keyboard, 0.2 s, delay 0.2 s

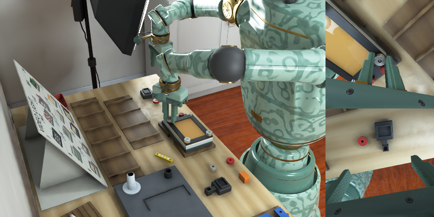R -14 707 1286, -1 100 0, -44 0 90, 110. L 21 759 1045, 0 100 0, -84 0 54, 20. Base. Camera 825, 0 57 82, 100 1 0

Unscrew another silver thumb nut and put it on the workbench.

L> d1 f1 s1 e15 z9
